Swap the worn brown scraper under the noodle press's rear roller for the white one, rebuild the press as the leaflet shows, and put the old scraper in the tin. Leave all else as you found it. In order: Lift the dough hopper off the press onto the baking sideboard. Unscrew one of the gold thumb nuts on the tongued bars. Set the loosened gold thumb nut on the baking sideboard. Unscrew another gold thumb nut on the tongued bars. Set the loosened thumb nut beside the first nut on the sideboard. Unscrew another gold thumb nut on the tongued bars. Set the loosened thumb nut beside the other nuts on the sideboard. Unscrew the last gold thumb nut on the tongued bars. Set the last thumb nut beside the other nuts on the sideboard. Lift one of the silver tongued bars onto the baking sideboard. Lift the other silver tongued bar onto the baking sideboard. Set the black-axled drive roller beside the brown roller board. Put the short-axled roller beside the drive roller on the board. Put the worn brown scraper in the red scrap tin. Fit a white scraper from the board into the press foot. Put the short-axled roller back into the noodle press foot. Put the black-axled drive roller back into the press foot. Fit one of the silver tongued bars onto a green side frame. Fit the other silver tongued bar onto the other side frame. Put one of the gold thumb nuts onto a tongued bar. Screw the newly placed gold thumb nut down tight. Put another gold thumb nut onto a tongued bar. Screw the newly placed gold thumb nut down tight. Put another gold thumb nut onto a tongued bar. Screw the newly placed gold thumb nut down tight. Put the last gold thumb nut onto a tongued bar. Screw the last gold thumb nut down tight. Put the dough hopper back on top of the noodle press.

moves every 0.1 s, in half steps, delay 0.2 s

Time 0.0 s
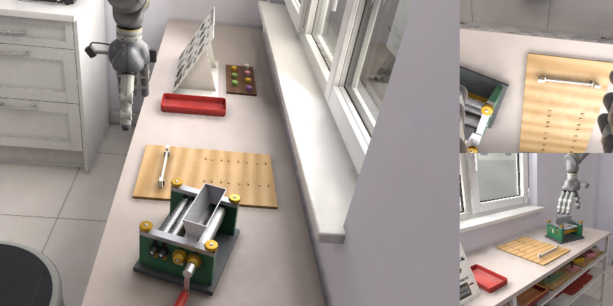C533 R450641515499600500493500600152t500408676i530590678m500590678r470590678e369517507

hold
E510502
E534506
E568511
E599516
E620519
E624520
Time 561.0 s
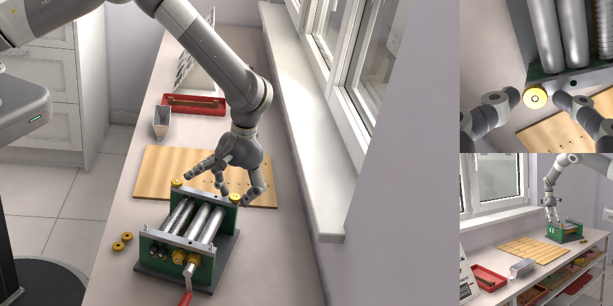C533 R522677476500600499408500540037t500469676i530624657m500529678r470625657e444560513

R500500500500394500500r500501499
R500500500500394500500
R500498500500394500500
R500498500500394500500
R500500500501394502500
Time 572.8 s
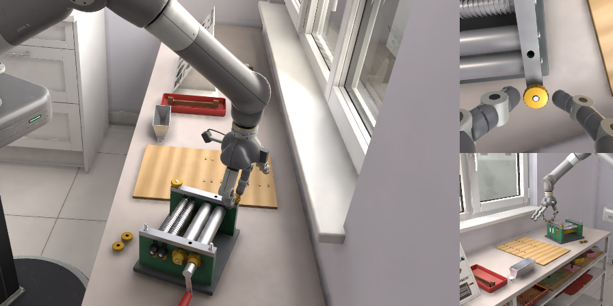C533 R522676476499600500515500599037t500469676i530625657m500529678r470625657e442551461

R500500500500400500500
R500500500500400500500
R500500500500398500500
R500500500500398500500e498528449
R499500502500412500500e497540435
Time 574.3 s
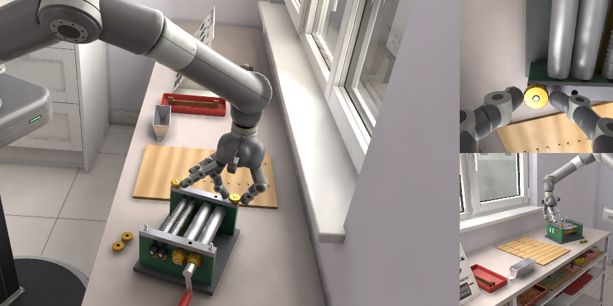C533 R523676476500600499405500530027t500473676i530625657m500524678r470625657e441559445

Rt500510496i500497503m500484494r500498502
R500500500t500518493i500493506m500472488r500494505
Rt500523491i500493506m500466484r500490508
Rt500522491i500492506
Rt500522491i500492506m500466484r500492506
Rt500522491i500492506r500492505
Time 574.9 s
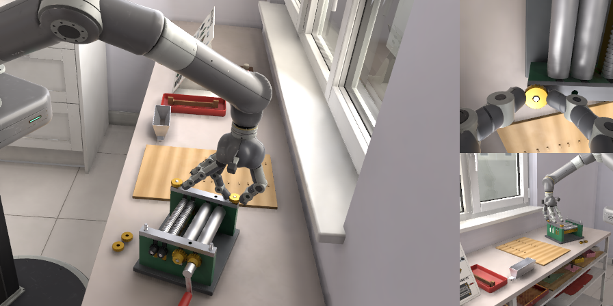C533 R523677476500600499405500531022t500476675i530618662m500521678r470617663e441560445

Ri500492505r500492505
R500498500500512500500i500492505r500492505
R500500500500552500500i500493504r500492505e502474537
R500498500500588500500i500492504r500492505e502466553
R500498500500602500500r500493504
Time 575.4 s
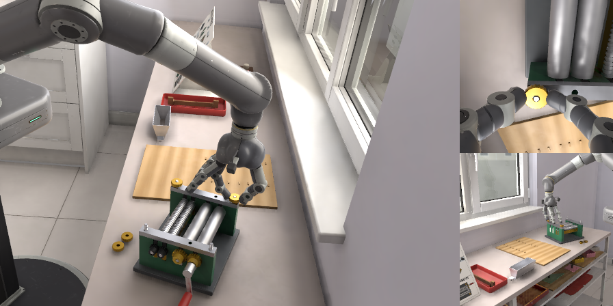C533 R522677475500600499412500547021t500476675i530606671m500521678r470605671e442557448

R499498498500602500500i500494503
R499498498500602500500i500494503r500497501
R500498500499602498500
R499498498499602498500r500498501
R499498498500602500500r500497501
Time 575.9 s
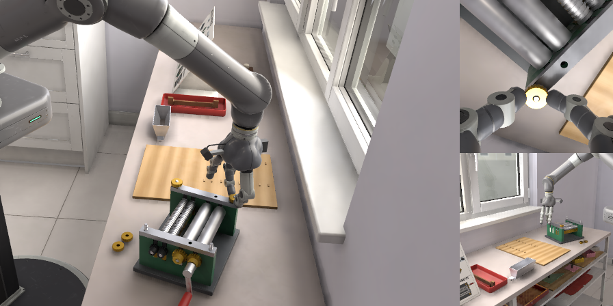C533 R522677476499600500481500598021t500476675i530597675m500521678r470598675e442553457

R499498498501604502500
R499498498500606500500
R500498500498606501500
R498498501500606500500
R498498499500606500500
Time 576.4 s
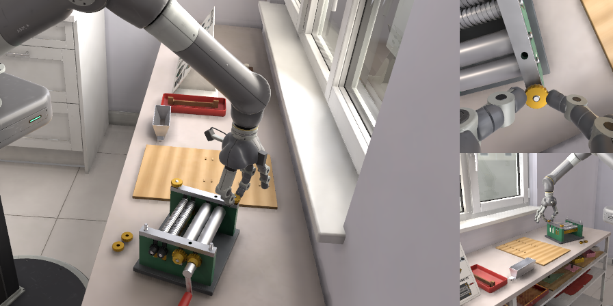C533 R522677476500600500573500568021t500477675i530595676m500521678r470594676e442550466

R498498499500606500500
R500498500500606500500
R500498500500606500500
R498498501500608500500
R498498501500608500500
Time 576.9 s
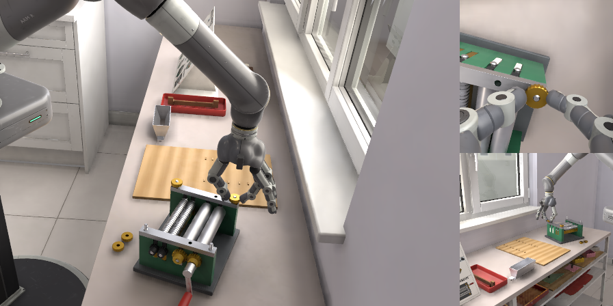C533 R522677477500600501596500472021t500477675i530595676m500521678r470594676e443549475

R498498501500606500500
R500498500500606500500
R500498500498606501500
R500498500498606501500
R500498500500606500500
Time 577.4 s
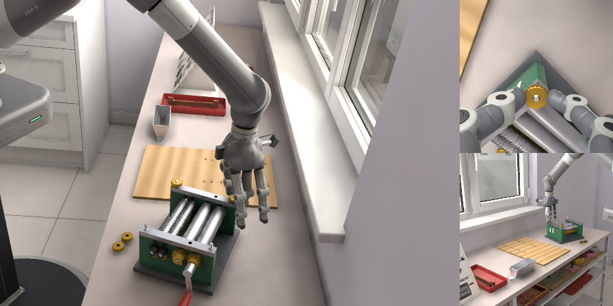C533 R523677477501600501524500403021t500477675i530595676m500521678r470594676e443549486

R500498500500606500500
R500498500500582500500
R500498500499550498500
R500498500499534498500
R500498500500532500500
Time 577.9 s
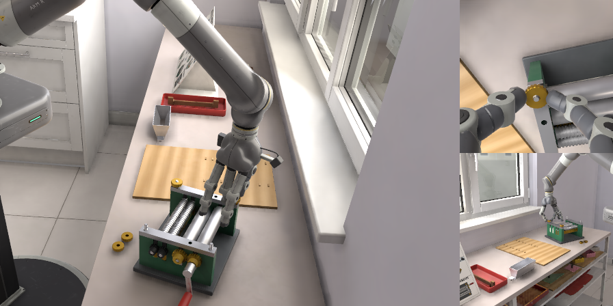C533 R523677476501600500439500421021t500477675i530595676m500521678r470594676e443551494

R500498500498534501500
R500500500498534501500
R500500500500532500500
R500500500500532500500
R500500500500534500500
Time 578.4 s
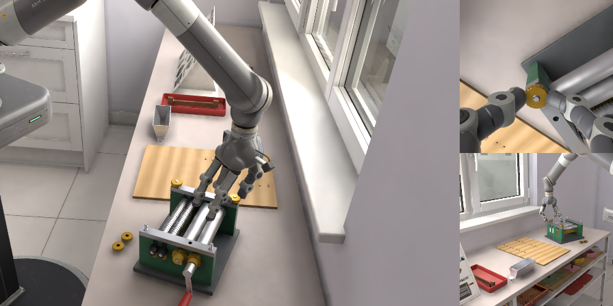C533 R523677476501600499417500445021t500477675i530595676m500521678r470594676e443552498

R500500500500534500500
R500500500500532500500
R500500500500532500500
R500500500500534500500e500502506
R500500500500534500500
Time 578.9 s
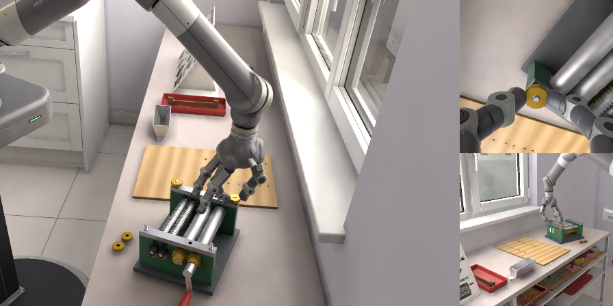C533 R523677476500600499403500474021t500477675i530595676m500521678r470594676e444553502

R500498500500534500500
R500498500500532500500
R500500500500532500500
R500500500500534500500
R500500500500534500500
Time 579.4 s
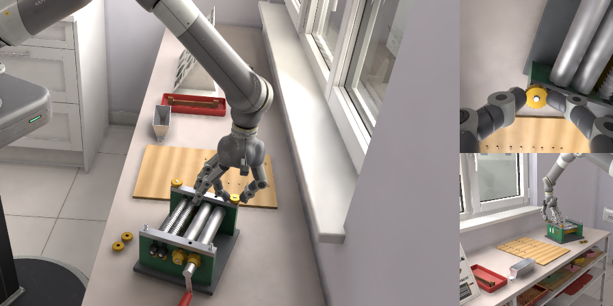C533 R523677476500600499400500506021t500477675i530595676m500521678r470594676e444555505

R500500500500534500500
R500500500500532500500
R500500500500532500500
R500500500500534500500
R500500500500534500500e500518529
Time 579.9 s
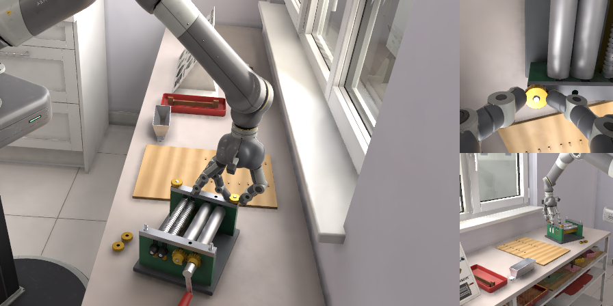C533 R523677476500600499409500541021t500477675i530595676m500521678r470594676e444557508

R500500500500522500500
hold
hold
R501500498t500512495m500480492e502506508
Rt500502499m500496499
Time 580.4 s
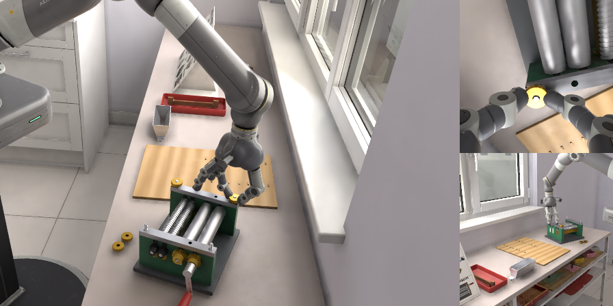C533 R522677476500600499417500556016t500479675i530595676m500518677r470594676e444559512

Rt500499500m500501500
R501502498500494500500t500497500m500502500e502506506
R501502498500466500500t500496500m500502499
R500500500500436500500t500493500i500505497m500505499r500506497e498490486
R499500498500418500500i500517491m500506500r500516491
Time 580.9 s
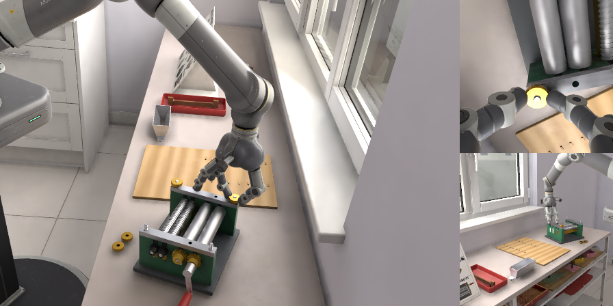C533 R523677475500600499414500551022t500477675i530595676m500522678r470594676e444560513

R500500500500410500500t500495501i500517491m500506501r500517491
R500498500500408500500t500497501i500516490r500516490
R500500500500408500500i500512491r500514490
R500500500502408499500i500510492r500513490
R500500500502408499500t500499500i500509493
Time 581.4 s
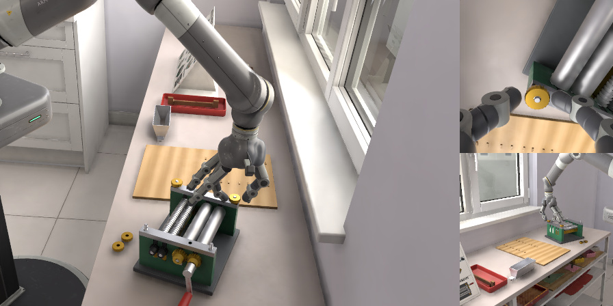C533 R523677476500600499407500463036t500470676i530615665m500529678r470615665e444555505

R499498498500408500500
R498498501500410500500i500503497
R500500500500438500500r500501499
R500500500500476500500i500503498
Ri500504496
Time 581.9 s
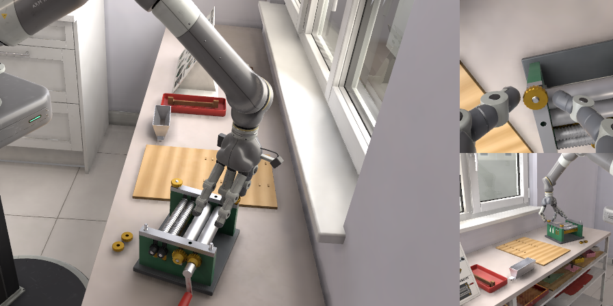C533 R523677476501600500460500408037t500469676i530622659m500529678r470624658e444551496

Ri500503497
Rt500501500m500499500
Rt500505500m500495500
hold
Rm500495500
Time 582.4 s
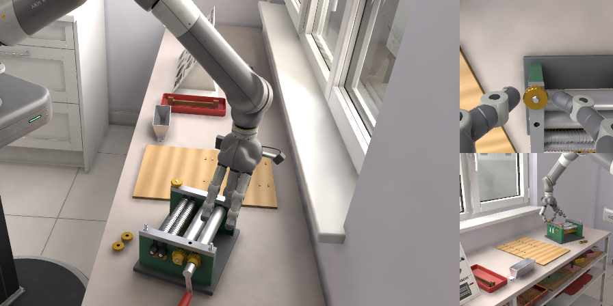C533 R523677476501600500464500407035t500470676i530625656m500528678r470624657e444551496

Rt500504500m500495500
Rt500504500m500495500
Rt500501500i500499501m500497499
Rt500510497i500495504m500484494r500496504
Rt500518493i500493506m500472488r500493506
Rt500522490i500493506m500467484r500493506
Rt500521491i500492506r500492506
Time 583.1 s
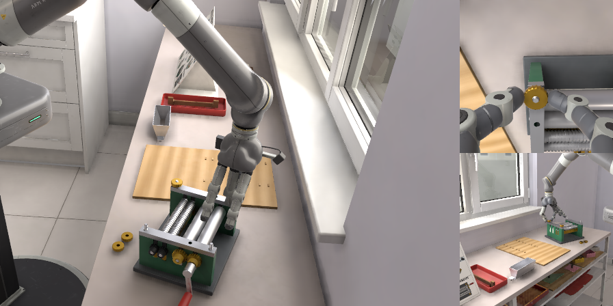C533 R523677476501600500464500407023t500475676i530621660m500522678r470622660e444551496

Rt500522491i500492506m500467484r500492506
Ri500492506r500492506
Ri500492505r500492505
Ri500492505r500492505
Ri500492505r500492505
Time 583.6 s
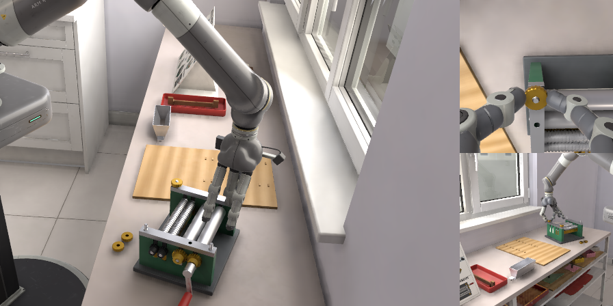C533 R523677476501600499464500407022t500476675i530610668m500521677r470610669e444551496

Ri500492505r500492505
Ri500493504
R499496498
hold
hold
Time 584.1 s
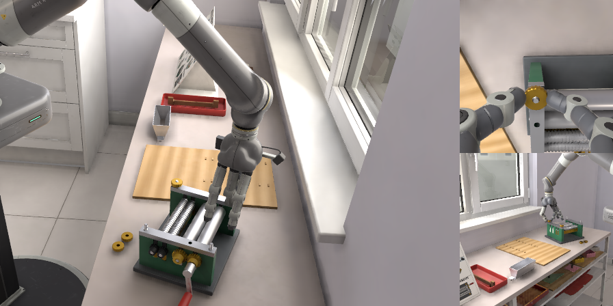C533 R523677476501600499464500407022t500476675i530599675m500521677r470600675e444551496

R500496500502514499500
R500496500502526499500i500498500r500500499
R500496500500532500500
R498496501500532500500i500498501r500499500
R498498501500532500500i500498501r500496502
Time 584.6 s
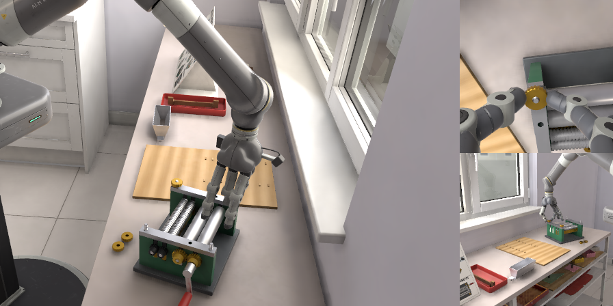C533 R523677476501600500449500414021t500476675i530596675m500521677r470599675e444552497

R498498501500532500500
R500496500500532500500
R500498500500532500500
R500498500500532500500
R498498501500532500500
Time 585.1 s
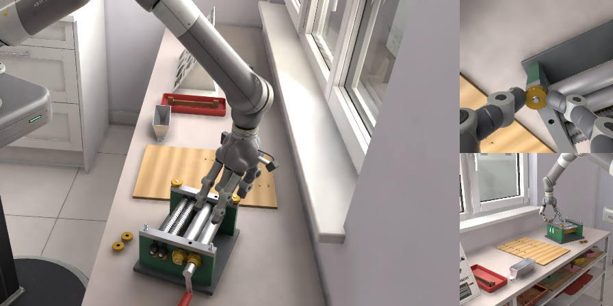C533 R523677476500600500426500433021t500477675i530595676m500521677r470595676e444553501

R498498501500532500500
R500498500500532500500
R500498500500534500500
R500498500500534500500
R501498502500532500500
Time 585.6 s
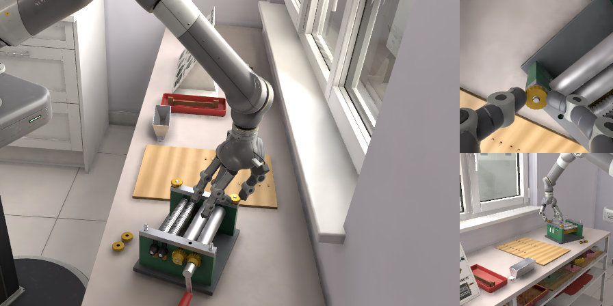C533 R523677476500600500409500460021t500477675i530595676m500521677r470595676e444555504

R501498502500532500500
R501498502500532500500
R501498502500532500500
R501498502500532500500
R501498502500532500500
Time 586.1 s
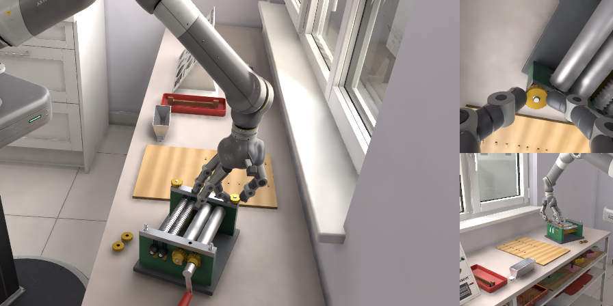C533 R523677476500600500400500492021t500477675i530595676m500521677r470595676e444556508

R501498502500524500500
R501498502500516500500
R500500500500512500500
R500500500500510500500
R500498500500512500500
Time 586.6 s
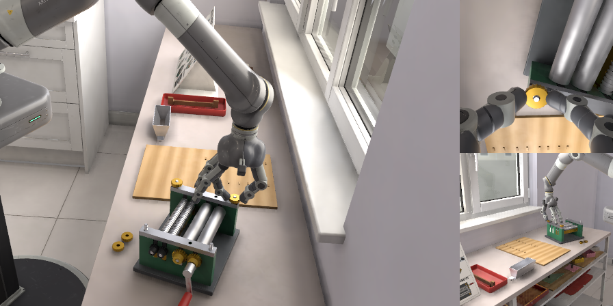C533 R523677476500600500401500510021t500477675i530595676m500521677r470595676e444558510

R500500500500512500500
R500500500500512500500
R500498500500512500500
R500500500500512500500
R500500500500512500500
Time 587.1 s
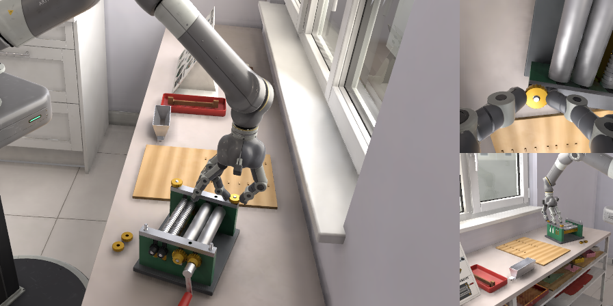C533 R523677475500600499402500520021t500477675i530595676m500521677r470595676e444558511

R501500502500512500500
R501500502500512500500
R500500500500512500500
R500500500500514500500
R500500500500514500500
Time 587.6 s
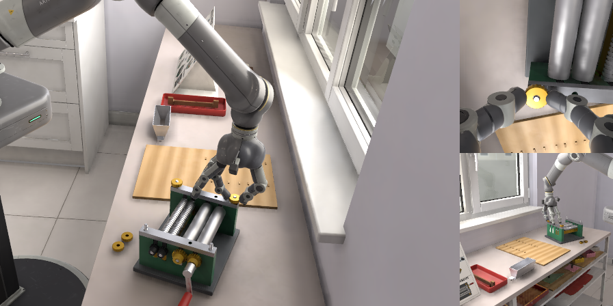C533 R523677476500600499404500529021t500477675i530595676m500521677r470595676e444559512

R500500500500512500500
R500500500500512500500
R500500500500512500500
R500500500500512500500
R500500500500500500500
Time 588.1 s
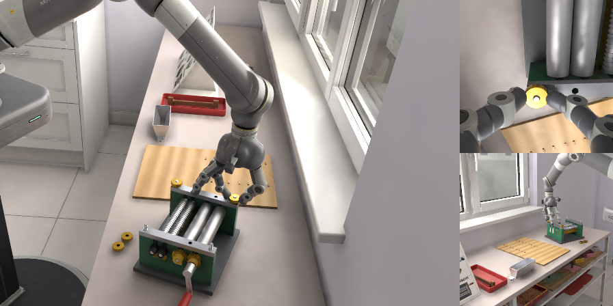C533 R523677476500600499408500539021t500477675i530595676m500521677r470595676e444560513

hold
hold
hold
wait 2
R500500500500510500500
R500500500500516500500
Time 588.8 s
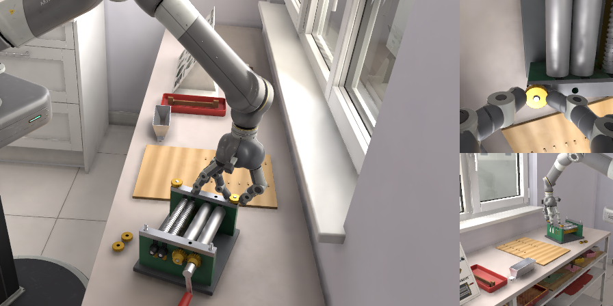C533 R523677476500600499408500539021t500477675i530595676m500521677r470595676e444560513

R500500500500518500500
R500500500500520500500
R500500500500522500500
R500500500500520500500e500514516
R500500500500512500500
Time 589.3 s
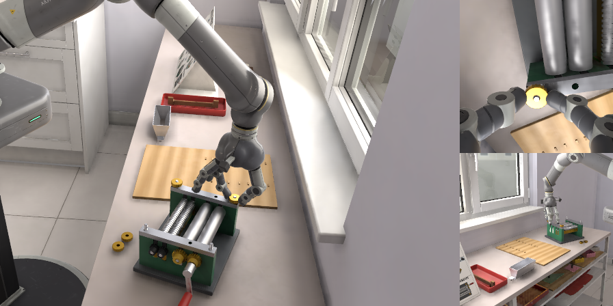C533 R522677475500600499416500554021t500477675i530595676m500521677r470595676e444561515

hold
hold
Rt500516494m500474489
Rt500505498m500491497
Rt500499500m500501500
Rt500498500m500502500
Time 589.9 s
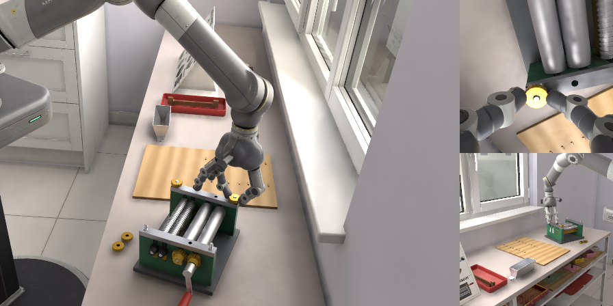C533 R522677475500600499417500556022t500476675i530595676m500522678r470595676e444563517

Rt500497500m500503500
Rt500496500m500503500
Rt500493500i500515492m500506500r500514492
Ri500520489r500520488
Ri500520488r500521487
Ri500516489r500516489
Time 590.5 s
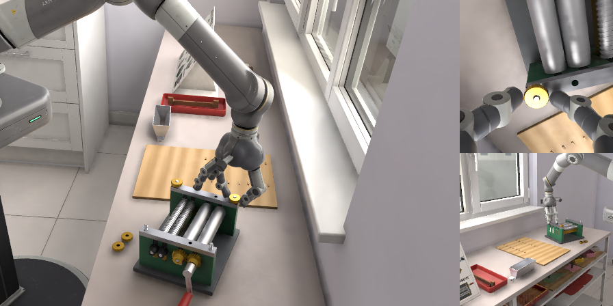C533 R522677476500600499418500557035t500470675i530602673m500528678r470601673e444563517

R500498500i500511491r500511491
R500494500i500508493r500507494
R500490500
R500492500
Rr500501499
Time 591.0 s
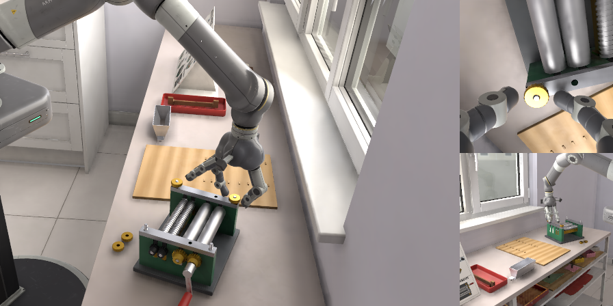C533 R522676476500600499418500557040t500467675i530623658m500530678r470623658e444562517

Rr500501499
hold
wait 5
R500484500500488500500
R500468500500474500500
R498468499500450500500
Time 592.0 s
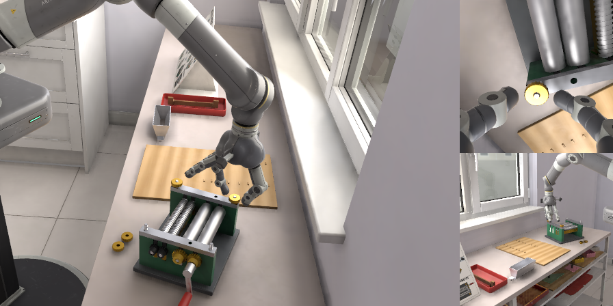C533 R523674476500600499416500554040t500467675i530624657m500530678r470624657e443561516

R495478497500426500500
R489488497500414500500
R483494498502410499500
R477496498502406499500
R472498495500404500500
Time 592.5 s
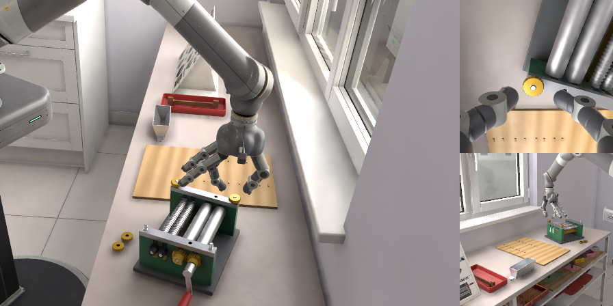C533 R520669475501600500402501478040t500467675i530624657m500530678r470624657e440552509

R466498497500402500500
R462498496500400500500
R459498495500400500500
R457498495501398502500
R453498494501396502500
